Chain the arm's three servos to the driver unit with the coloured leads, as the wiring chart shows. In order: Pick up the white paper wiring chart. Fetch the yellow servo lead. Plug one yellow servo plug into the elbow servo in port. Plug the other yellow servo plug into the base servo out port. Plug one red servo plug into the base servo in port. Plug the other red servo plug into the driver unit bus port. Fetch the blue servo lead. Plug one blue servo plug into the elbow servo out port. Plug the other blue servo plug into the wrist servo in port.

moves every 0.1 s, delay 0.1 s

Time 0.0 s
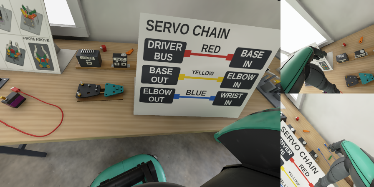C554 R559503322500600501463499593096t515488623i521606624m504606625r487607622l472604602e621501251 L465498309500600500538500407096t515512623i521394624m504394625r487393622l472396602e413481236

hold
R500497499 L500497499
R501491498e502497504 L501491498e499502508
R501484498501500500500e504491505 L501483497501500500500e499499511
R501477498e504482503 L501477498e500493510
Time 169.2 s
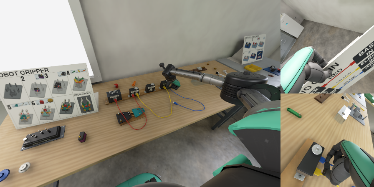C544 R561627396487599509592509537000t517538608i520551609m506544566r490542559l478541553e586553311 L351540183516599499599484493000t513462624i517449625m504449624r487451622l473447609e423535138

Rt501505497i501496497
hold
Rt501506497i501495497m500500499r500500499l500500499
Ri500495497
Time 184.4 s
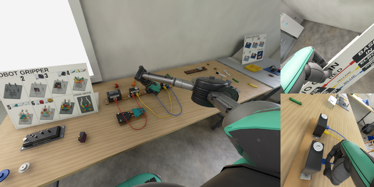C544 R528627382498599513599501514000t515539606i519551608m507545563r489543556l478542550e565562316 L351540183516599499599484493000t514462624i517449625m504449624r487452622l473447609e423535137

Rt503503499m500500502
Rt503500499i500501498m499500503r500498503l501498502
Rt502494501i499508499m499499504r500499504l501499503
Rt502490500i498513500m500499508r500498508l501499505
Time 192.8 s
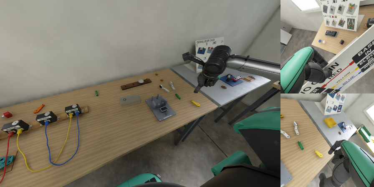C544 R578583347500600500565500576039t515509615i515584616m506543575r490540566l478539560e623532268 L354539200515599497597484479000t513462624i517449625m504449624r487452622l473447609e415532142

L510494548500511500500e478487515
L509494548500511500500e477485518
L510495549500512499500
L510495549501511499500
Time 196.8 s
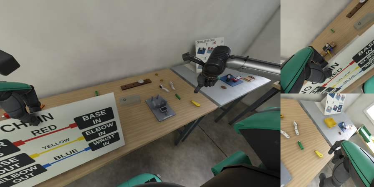C544 R578583347500600500565500576039t515509615i515584616m506543575r490540566l478539560e623532268 L434562284505599485530484406000t513462624i517449625m504449624r487452622l473447609e378536214

L500505500
L500504499
L500504499
L500504500
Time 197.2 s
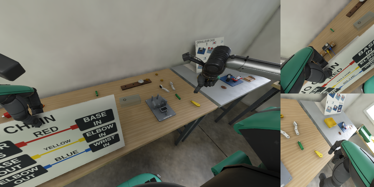C544 R578583347500600500565500576039t515509615i515584616m506543575r490540566l478539560e623532268 L434564284505599485530484406000t513462624i517449625m504449624r487452622l473447609e378537213

L500504500
L500505499
L500505499
L500504500
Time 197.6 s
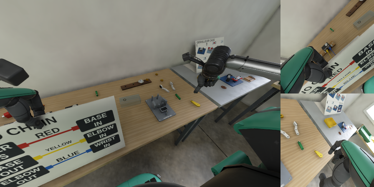C544 R578583347500600500565500576039t515509615i515584616m506543575r490540566l478539560e623532268 L434566284505599485530484406000t513462624i517449625m504449624r487452622l473447609e378538212

L500499500
hold
hold
hold
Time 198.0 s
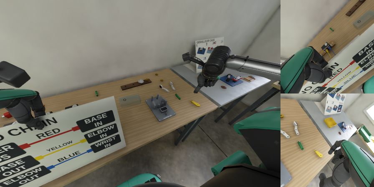C544 R578583347500600500565500576039t515509615i515584616m506543575r490540566l478539560e623532268 L434566284505599485530484406000t513462624i517449625m504449624r487452622l473447609e378538212

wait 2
L497500505500501500500
L495502511
L493503516
L493504519
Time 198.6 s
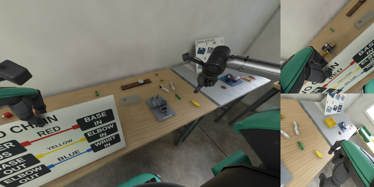C544 R578583347500600500565500576039t515509615i515584616m506543575r490540566l478539560e623532268 L432567288505599484529484406000t513462624i517449625m504449624r487452622l473447609e378538214

L492505520
L492506518
L493505515
L495503511
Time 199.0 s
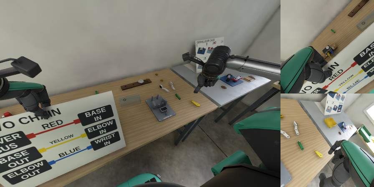C544 R578583347500600500565500576039t515509615i515584616m506543575r490540566l478539560e623532268 L428570295505599484529483406000t513462624i517449625m504449624r487451622l473447609e378540217

hold
hold
L500500500
L500500500501500500500
hold
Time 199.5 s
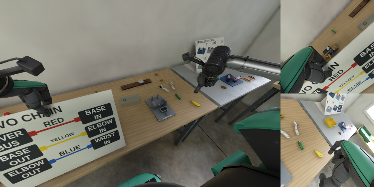C544 R578583347500600500565500576039t515509615i515584616m506543575r490540566l478539560e623532268 L428570297505599484529484406000t513462624i517449625m504449624r487451622l473447609e379541218

hold
Lt501485495i503513495r501502499
Lt500495499i501504499m500501500r500501500
Lt500501500i499500500m500499500r500499500
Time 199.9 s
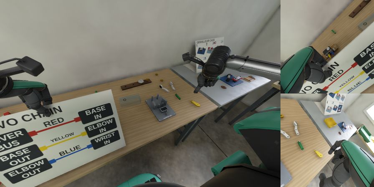C544 R578583347500600500565500576039t515509615i515584616m506543575r490540566l478539560e623532268 L428570297505599485529484406000t514462625i519448626m504449625r487451622l473447609e379541218

Lt499501500i497499500m500498500r500499500l500498500
Lt500501500i498497500m500497500r500498500l500497500
Lt500501499i499498499m500497500r500497500l500496500
Lt500504499i499492499m500494500r500492500l500493500
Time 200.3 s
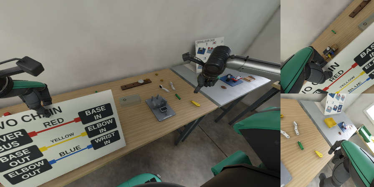C544 R578583347500600500565500576039t515509615i515584616m506543575r490540566l478539560e623532268 L428570297505599485529484406004t513466625i516447626m504446625r487449622l473444609e378541218

Lt501510499i501489498m500492500r500485500l500490500
Lt502515500i502481498m500486501r500481500l498485500
Lt501517500i502481500m500484501r501481500l500486501
Lt501517500i503481501m500482501r501481499l500483500
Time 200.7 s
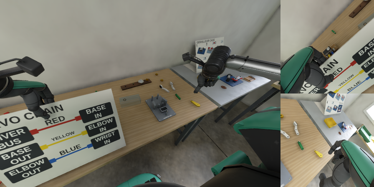C544 R578583347500600500565500576039t515509615i515584616m506543575r490540566l478539560e623532268 L428570297505599485529484406034t515479624i518429625m504432625r487430622l472429609e379541218

Lt500512500i503486501m500484500r501485499l500485500
Lm500489500l500489499
Lt500502500i501497500l500495500
hold
